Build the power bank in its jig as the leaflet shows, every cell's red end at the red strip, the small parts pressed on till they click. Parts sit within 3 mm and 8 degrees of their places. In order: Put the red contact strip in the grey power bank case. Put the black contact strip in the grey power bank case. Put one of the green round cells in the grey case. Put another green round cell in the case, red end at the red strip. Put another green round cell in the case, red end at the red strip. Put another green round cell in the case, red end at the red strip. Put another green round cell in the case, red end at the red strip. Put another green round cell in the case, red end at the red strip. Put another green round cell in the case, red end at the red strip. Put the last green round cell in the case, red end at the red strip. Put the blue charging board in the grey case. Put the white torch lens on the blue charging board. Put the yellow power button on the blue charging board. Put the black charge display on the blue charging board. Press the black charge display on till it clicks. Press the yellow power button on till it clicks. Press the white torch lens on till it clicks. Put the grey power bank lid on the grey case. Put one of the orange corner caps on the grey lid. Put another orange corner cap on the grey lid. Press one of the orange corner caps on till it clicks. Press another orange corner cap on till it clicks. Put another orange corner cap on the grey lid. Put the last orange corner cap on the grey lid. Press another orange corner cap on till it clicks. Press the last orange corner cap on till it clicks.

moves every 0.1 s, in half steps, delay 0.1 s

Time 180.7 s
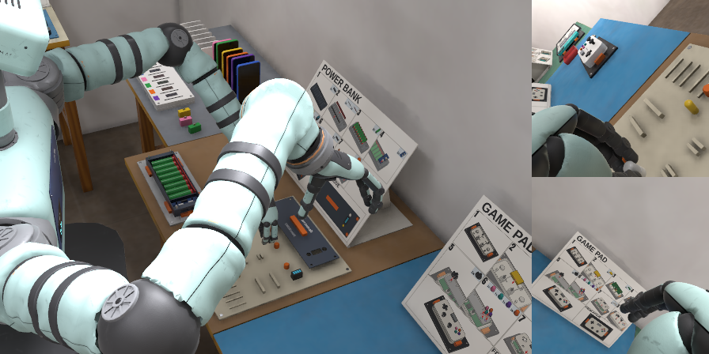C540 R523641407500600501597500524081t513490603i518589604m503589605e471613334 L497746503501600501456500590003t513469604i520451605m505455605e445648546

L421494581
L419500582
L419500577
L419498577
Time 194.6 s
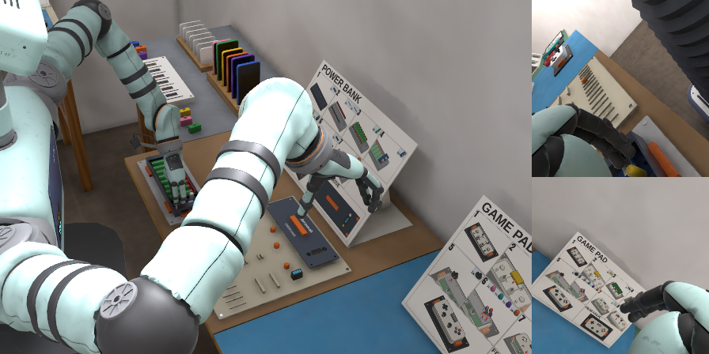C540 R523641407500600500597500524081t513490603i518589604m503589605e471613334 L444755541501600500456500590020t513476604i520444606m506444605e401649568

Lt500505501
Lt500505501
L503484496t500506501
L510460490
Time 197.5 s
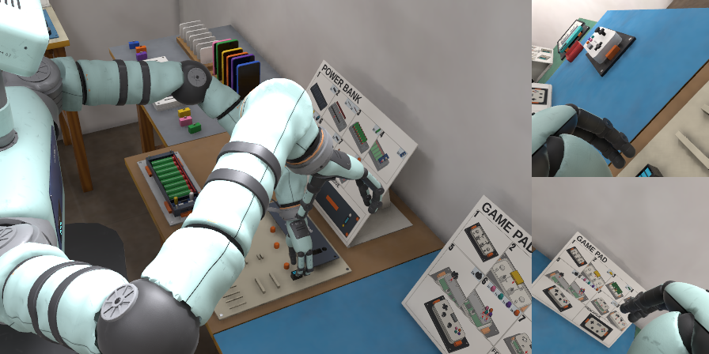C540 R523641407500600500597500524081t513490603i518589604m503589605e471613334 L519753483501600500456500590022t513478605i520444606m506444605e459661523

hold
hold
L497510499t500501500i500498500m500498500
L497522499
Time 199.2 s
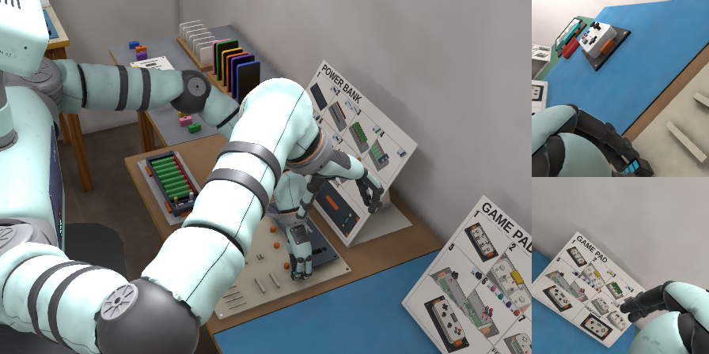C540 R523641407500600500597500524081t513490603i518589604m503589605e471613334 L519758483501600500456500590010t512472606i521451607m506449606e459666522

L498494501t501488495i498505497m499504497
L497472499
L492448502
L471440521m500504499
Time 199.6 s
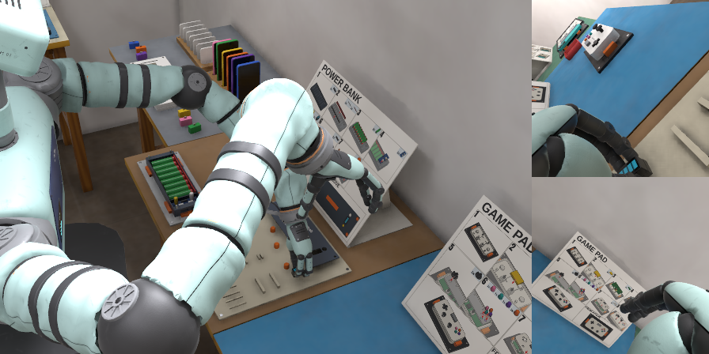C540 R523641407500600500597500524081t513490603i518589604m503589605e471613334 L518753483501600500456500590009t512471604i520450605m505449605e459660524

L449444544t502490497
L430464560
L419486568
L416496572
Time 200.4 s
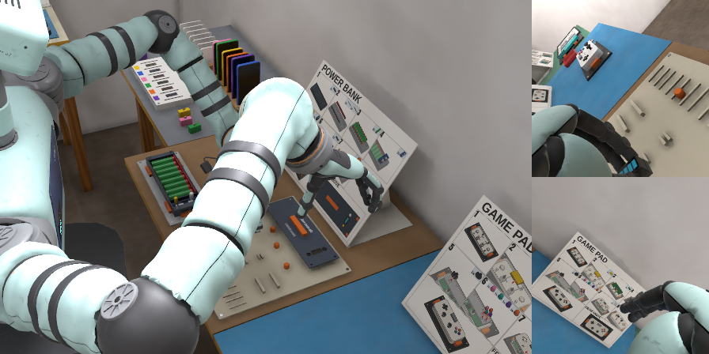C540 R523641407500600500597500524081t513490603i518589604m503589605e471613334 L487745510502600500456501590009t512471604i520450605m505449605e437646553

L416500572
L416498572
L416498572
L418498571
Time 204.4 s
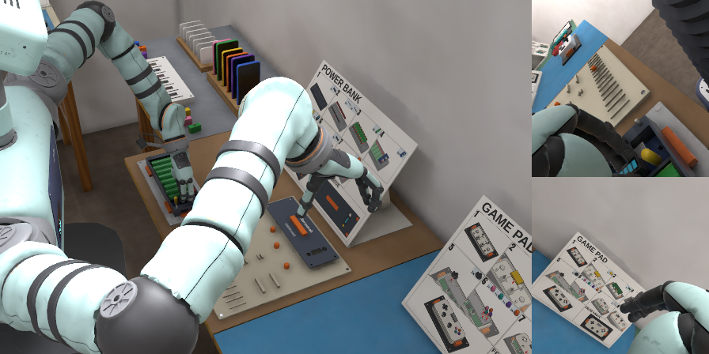C540 R523641407500600500597500524081t513490603i518589604m503589605e471613334 L449756544501600500451500587009t512471605i520450605m505449605e403650567

Lt500501500i500498500m500498500
Lt500502500i500497500m500497500
Lt500503500i500497500m500497500
Lt500508500i500494500m500494500
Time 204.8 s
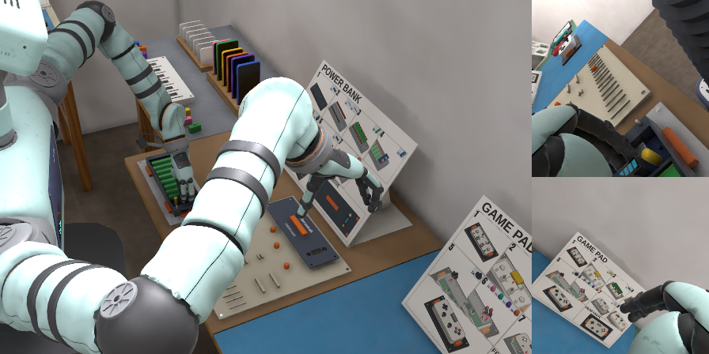C540 R523641407500600500597500524081t513490603i518589604m503589605e471613334 L449756544501600500451500587013t513472605i520447606m506446605e403650567

Lt500510500m500496500
Lt500510500m500496500
Lt500510500
Lt500510501i500498500m500497501
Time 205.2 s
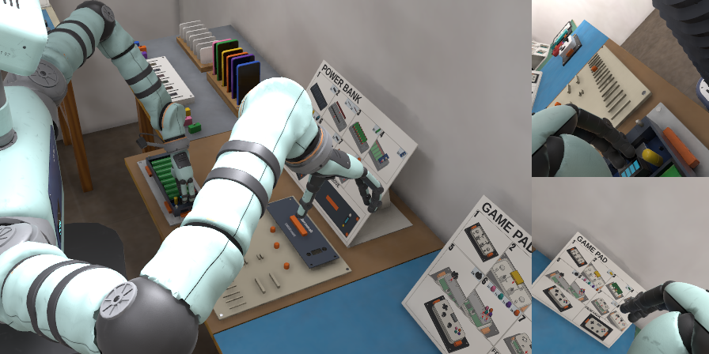C540 R523641407500600500597500524081t513490603i518589604m503589605e471613334 L449756544501600500451500587020t513476603i520444605m506444605e403650567

Lt500510501m500497501
Lt500510501i500497500m500496501
Lt499510501
Lt499510502
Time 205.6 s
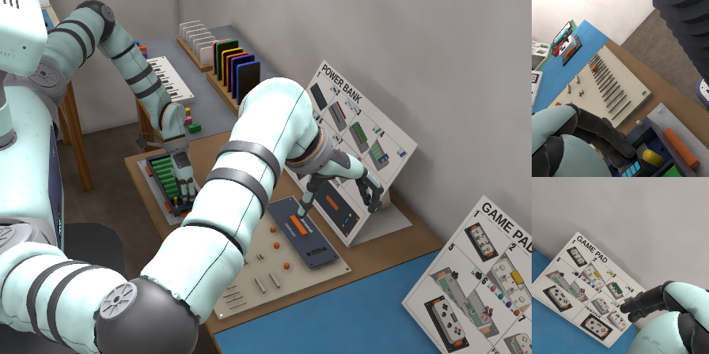C540 R523641407500600500597500524081t513490603i518589604m503589605e471613334 L449755543501600500451500587022t513478603i520443605m505443605e403649567

L498500501
L497490499
L499474498i500498501
L501470497t500499500i500500501m500501500
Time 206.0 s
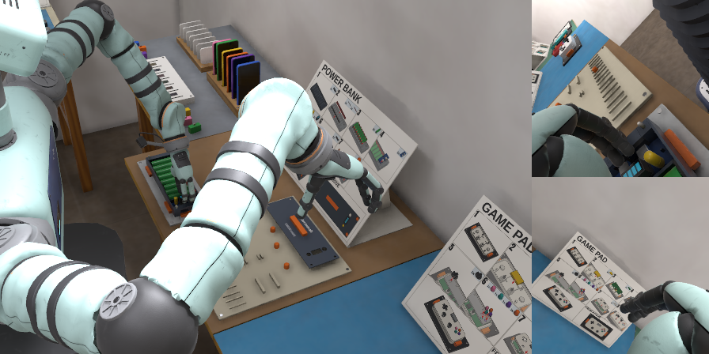C540 R523641407500600500597500524081t513490603i518589604m503589605e471613334 L449754543501600500451500587032t512485605i520441605m506440606e402647567

L498482497t500494500i500501500
Lm500502500
Lt500495500
hold
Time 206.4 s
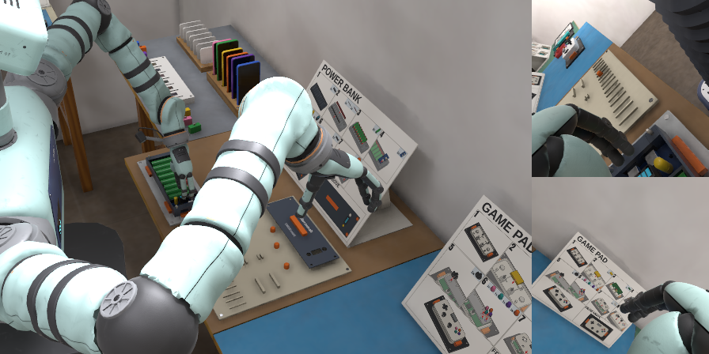C540 R523641407500600500597500524081t513490603i518589604m503589605e471613334 L449751543501600500451500587027t512481605i520442605m505441605e401646568

Lt500493500i500505500m500506500
L499498498
Lt500494500i500506500m500506500
Lt500493500i500506500m500506500
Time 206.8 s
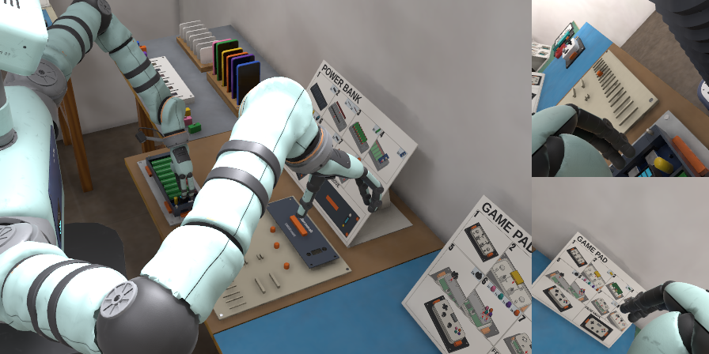C540 R523641407500600500597500524081t513490603i518589604m503589605e471613334 L449751543501600500451500587016t512475605i520446606m505447606e401646568

Lt500494500i500506500m500506500
Lt500494500i500506500m500506500
Lt500493499i500506499m500506499
Lt500494499i500506499m500506499
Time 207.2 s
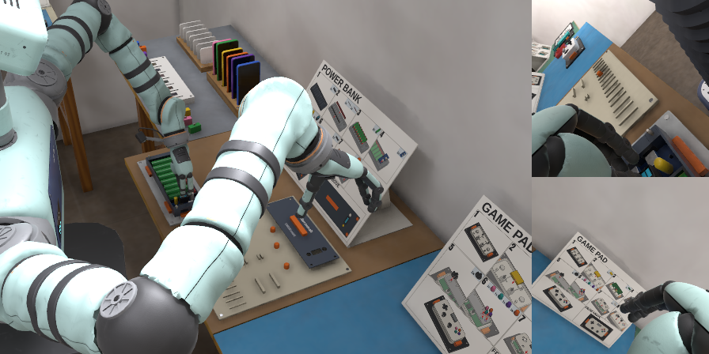C540 R523641407500600500597500524081t513490603i518589604m503589605e471613334 L449751543501600500451500587003t513468605i520453606m506453606e401646568

Lt500495498i499502499m500502499
L499498498t501492497i499503499m499503498
L499502498t501490497i499504499m499504498
L499510498t501491497i499504499
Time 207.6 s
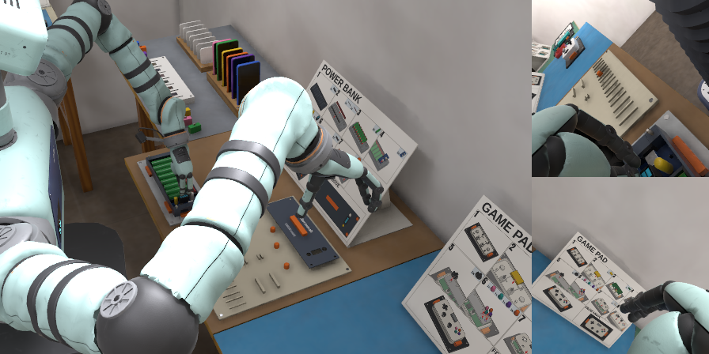C540 R523641407500600500597500524081t513490603i518589604m503589605e471613334 L449751543501600500451500587000t513463604i520456605m505457605e402646567

L499516498
L499514498
L499510498
L499512498
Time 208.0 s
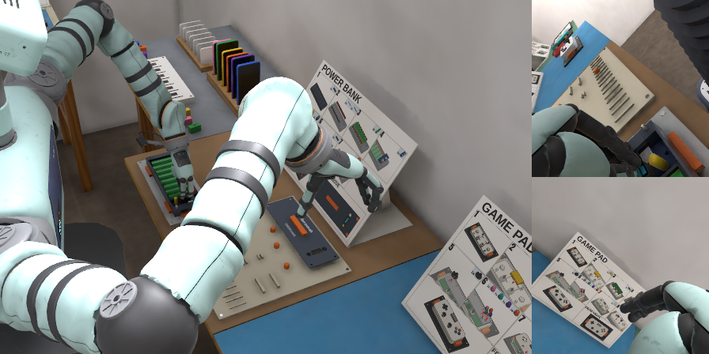C540 R523641407500600500597500524081t513490603i518589604m503589605e471613334 L449754543501600500451501587000t513462604i520456605m505457605e402648567

L499514498
hold
L499504498
L499486498
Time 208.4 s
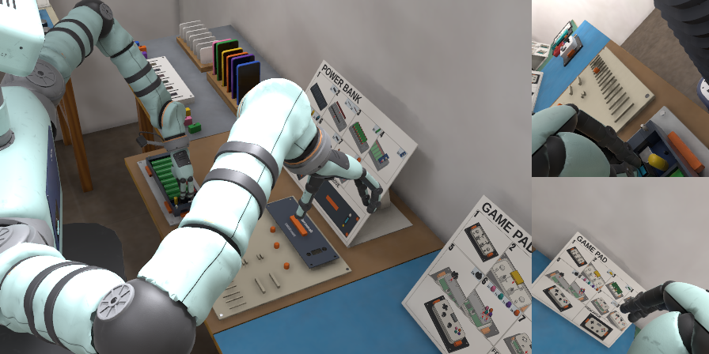C540 R523641407500600500597500524081t513490603i518589604m503589605e471613334 L449754543501600500451500587000t513462604i520456605m505457605e403648567

L490478494
L472480486
L466492485
L479504491
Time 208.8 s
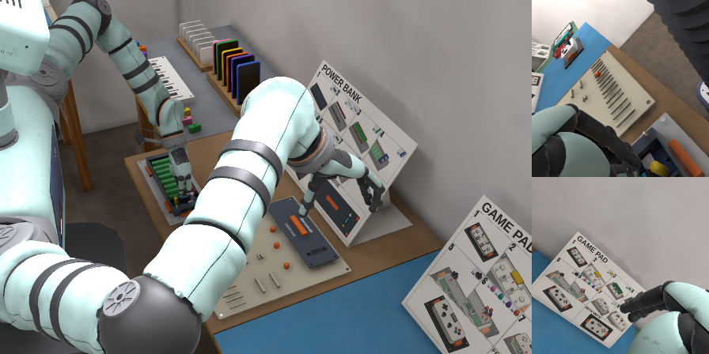C540 R523641407500600500597500524081t513490603i518589604m503589605e471613334 L446751541501600500451500587000t513462604i520456605m505457605e399645568

L494512497
L500514500
L502512499
L501512497
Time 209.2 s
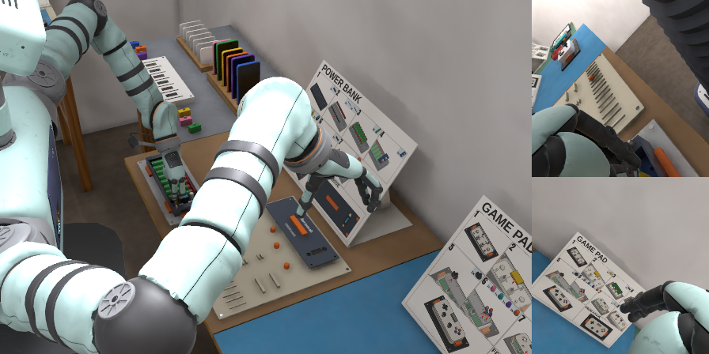C540 R523641407500600500597500524081t513490603i518589604m503589605e471613334 L444753541501600500451500587000t513462603i520456605m505457605e399647568

L499514498
L500514500
L502506499
L502490499
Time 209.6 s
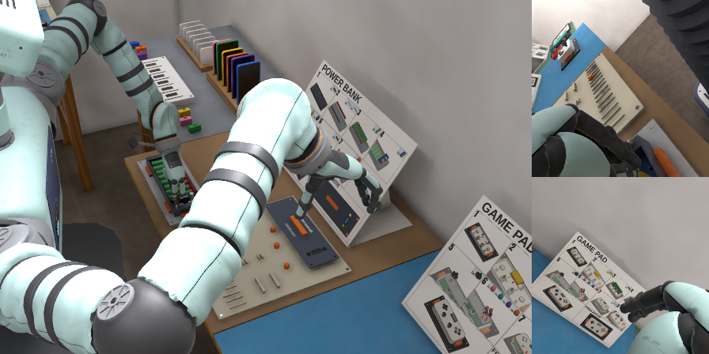C540 R522641407500600500597500524081t513490603i518589604m503589605e471613334 L444753541501600500451500587000t513461603i520456605m505457605e399647568

L509482504
L525486511
L537492516
L540494519
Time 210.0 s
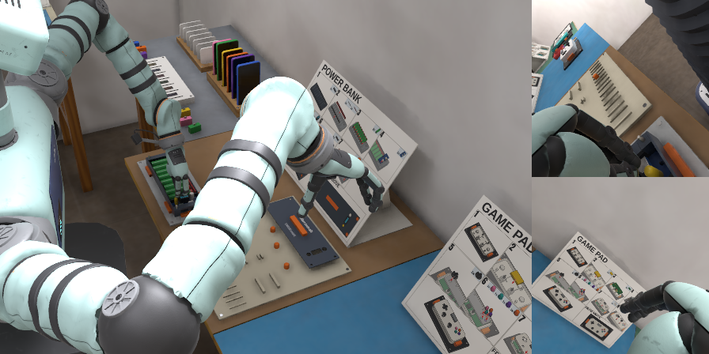C540 R523641407500600500597500524081t513490603i518589604m503589605e471613334 L449751543501600500451501587000t513462604i520456605m505457605e402646567

L531498515
L515506506
L503510501
L499512498
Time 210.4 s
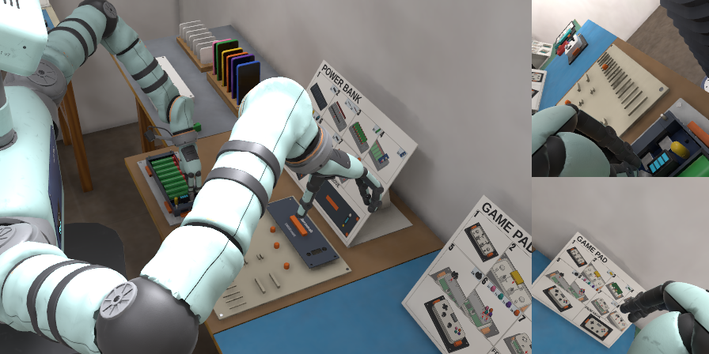C540 R523641407500600500597500524081t513490603i518589604m503589605e471613334 L454753545501600500451501587000t513462604i520456605m505457605e405649567

L496510497
L496512497
L499514498
hold
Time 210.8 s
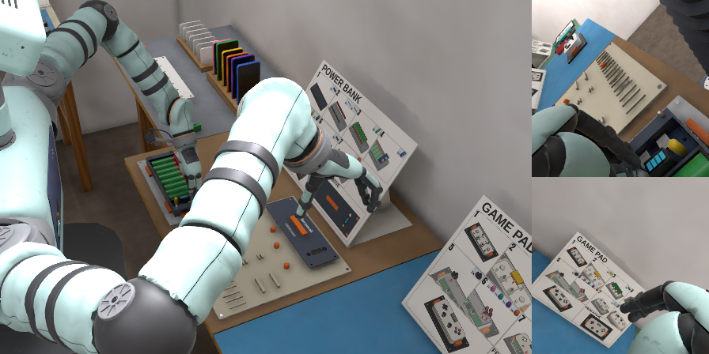C540 R522641407500600500597500524081t513490603i518589604m503589605e471613334 L454753545501600500451500587000t512461603i520456605m505457605e405649567

L499506498
L497492499
L500478496
L506468490
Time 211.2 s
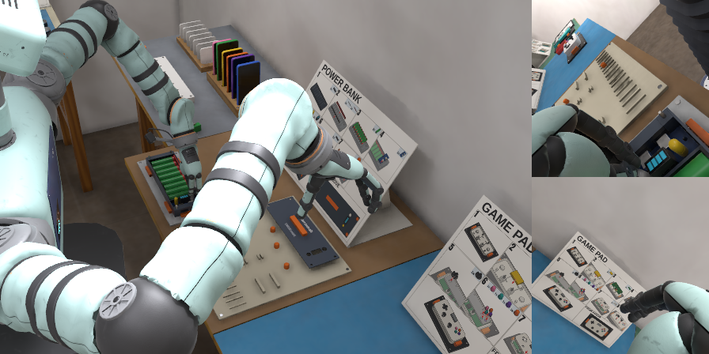C540 R523641407500600500597500524081t513490603i518589604m503589605e471613334 L454753545501600500451500587000t513462603i520456605m505457605e405649567

L507472487
L502484492
hold
hold
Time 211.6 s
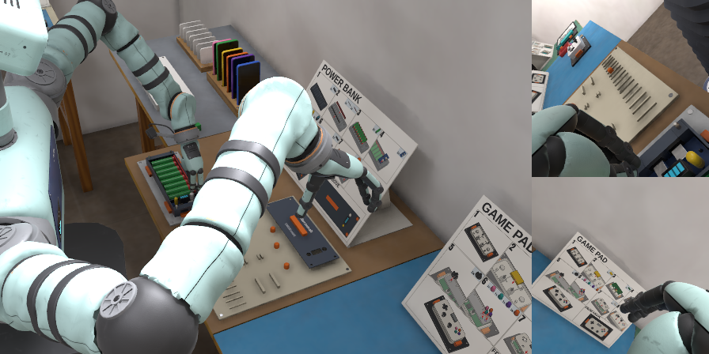C540 R523641407500600500597500524081t513490603i518589604m503589605e471613334 L455748544501600500451500587000t513462603i520456605m505457605e405645567

hold
hold
L524492489500488500500
L553488475500472500500t501500499i500499499m500498499
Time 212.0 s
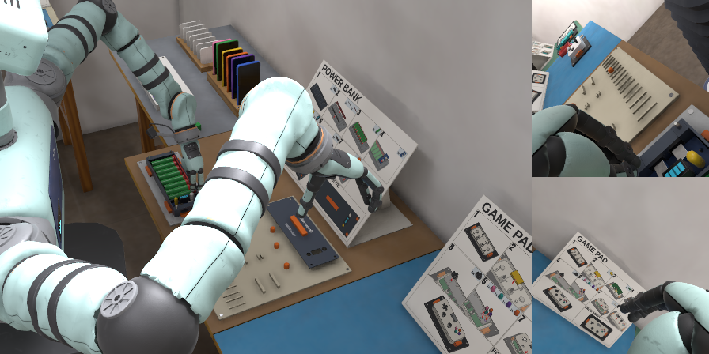C540 R523641407500600500597500524081t513490603i518589604m503589605e471613334 L456748544501600500450500587000t513462603i520456605m505457605e406645567

L579490465500452500500t500512501i502488501m501489500
L598494459502436499500t500518501i501487500m501482501
L605496455502426499500t500519501i500487500
L607496454500424500500i499491499
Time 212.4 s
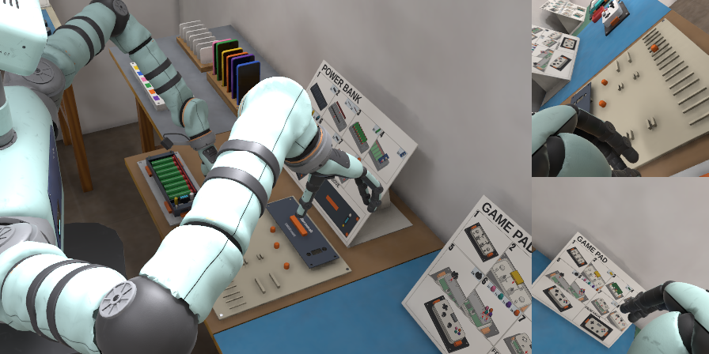C540 R523641407500600500597500524081t513490603i518589604m503589605e471613334 L475747536500600500420500561016t513474604i521446605m506444605e418645563

L605496455501424497500i499495500
L605498455501424497500e590514448
L607496454502424499500
L605496455502426499500
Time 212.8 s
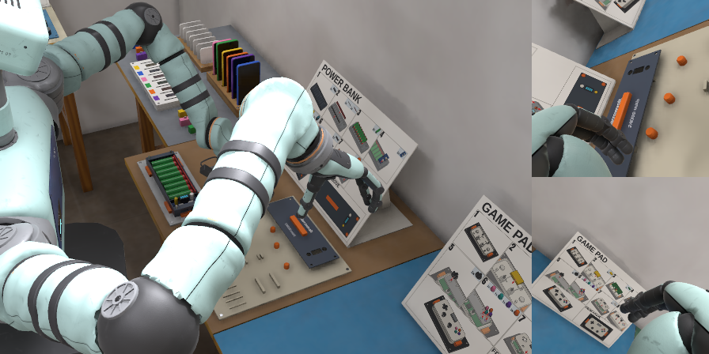C540 R523641407500600500597500524081t513490603i518589604m503589605e471612334 L499747527500600499400500508031t513482604i520439605m506439606e439646551

L598502459503430498500
L584508462502440499500
L558514472502462499500
L531520485502482499500e529528454
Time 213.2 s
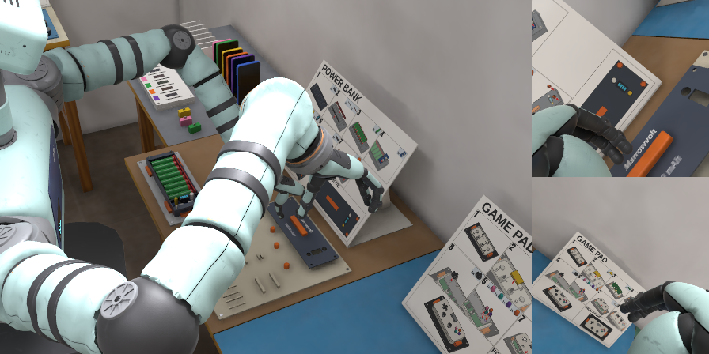C540 R523641407500600500597500524081t513490603i518589604m503589605e471613334 L519749518499600500408499461031t513483604i520439605m506439606e453652535

L510512494
L499502498501498497500
hold
L498498501
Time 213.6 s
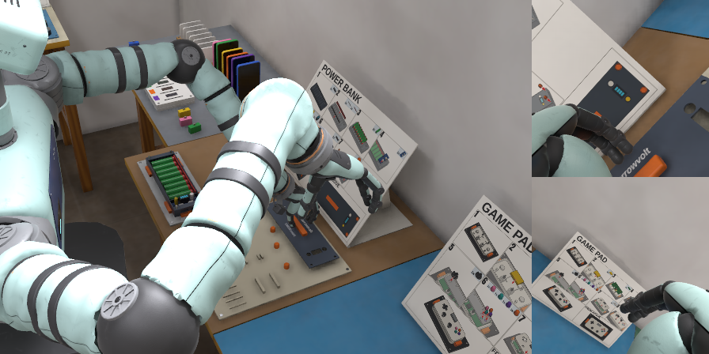C540 R523641407500600500597500524081t513490603i518589604m503589605e471612334 L522751517500600500410500456031t513483604i520439605m506439606e455654533

L498500501
L498510501
L497520504
L497520504
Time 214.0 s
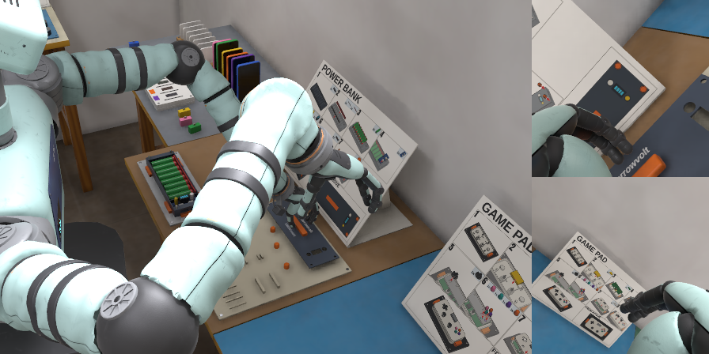C540 R523641407500600500597500524081t513490603i518589604m503589605e471612334 L522753517500600500410500456031t513483604i520439605m506439606e455657532

L498514501
L497506499
L497500499
hold
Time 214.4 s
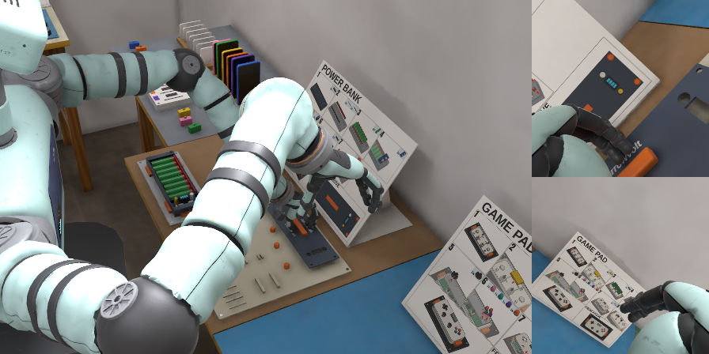C540 R523641407500600500597500524081t513490603i518589604m503589605e471612334 L522756518500600501410501457031t513483604i520439605m506439605e455659532

hold
Lt500495500i500505500m500505500
hold
Lt500495500i500505500m500506500
Lt500496500i500505500m500505500
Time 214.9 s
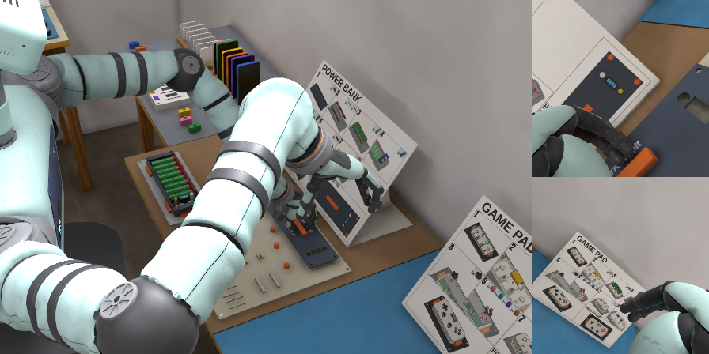C540 R523641407500600500597500524081t513490603i518589604m503589605e471613334 L522756517500600501410501457024t513480604i520443605m506443605e455659532

Lt500496500i500505500m500505500
Lt500496500i500505500m500505500
Lt500495500i500505500m500505500
Lt500495500i500505500m500506500
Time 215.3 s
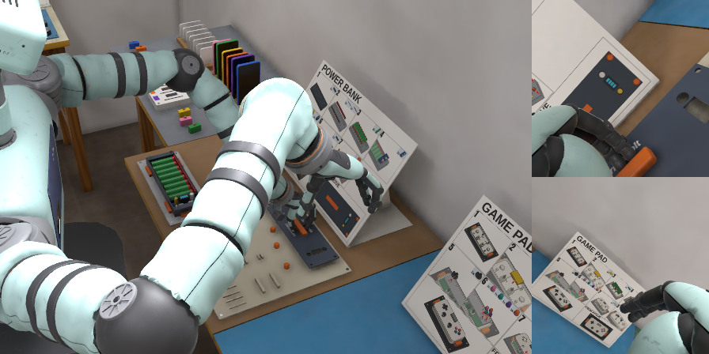C540 R523641407500600500597500524081t513490603i518589604m503589605e471613334 L522756517500600500410500456015t513476605i520448605m506448606e455659532

Lt500495500i500499500m499500500
Lt500498499i500502499m500501499
Lt500492497i499504498m499504498
Lt501487496i499508498m500508497
Lt501484494i498509497m499509496
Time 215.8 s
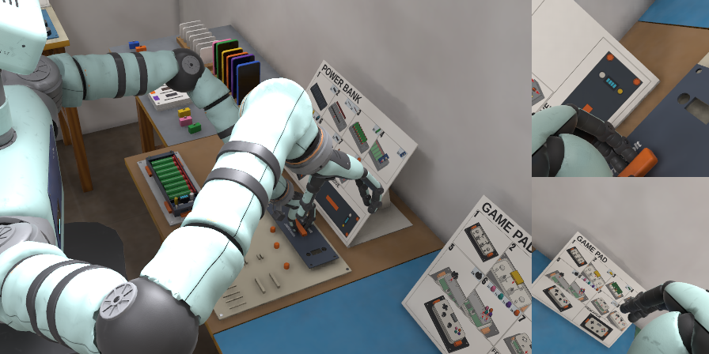C540 R523641407500600500597500524081t513490603i518589604m503589605e471613334 L522756517500600500410500457009t513473604i520451605m506451605e455659532

hold
L497490502
L497476502i499508497
L490458503
L476446511e489452525
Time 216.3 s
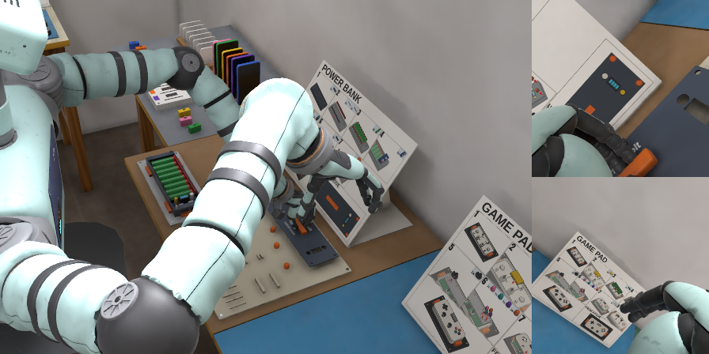C540 R523641407500600500597500524081t513490603i518589604m503589605e471612334 L522753518500600500410501457009t513473604i519451605m505451605e454655534

L457452522e478452535
L436472533
L424488540
L423496543
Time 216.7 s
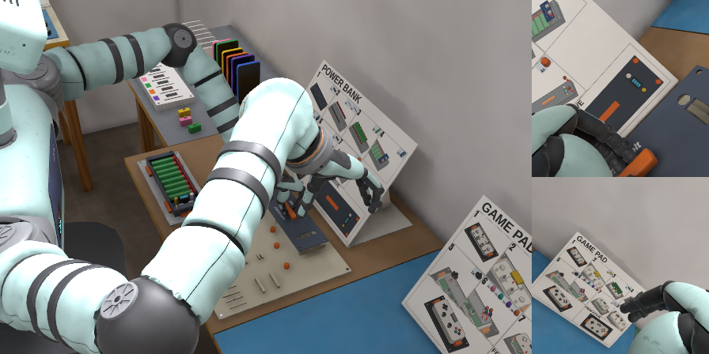C540 R523641407500600501597500524081t513490603i518589604m503589605e471612334 L512746523501600501410501457009t513473604i520451605m505451605e446647544

L423498543
L422498541e449488544
L421500539
L424498540501500502500
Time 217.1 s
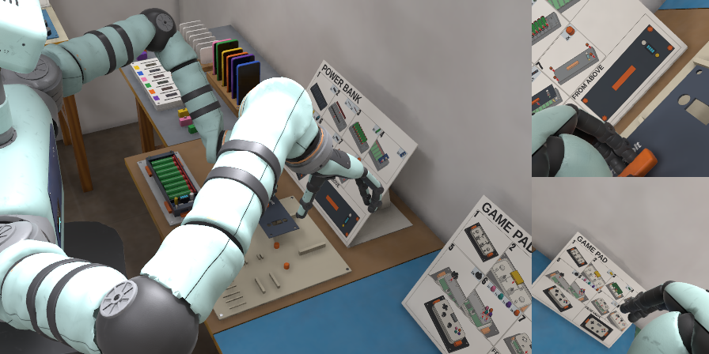C540 R523641407500600500597500524081t513490603i518589604m503589605e471613334 L495746532501600500410501457009t513473604i520451605m505451605e434645555

L424498540
L422498541
L422498541
L422498541
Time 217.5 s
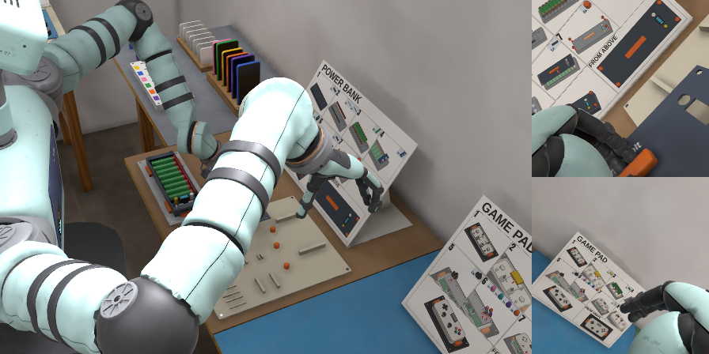C540 R523641407500600500597500524081t513490603i518589604m503589605e471613334 L478746541500600501410501457009t513473604i520451605m505451605e419644563

L424496540
L424496540
L423498538
L423498538
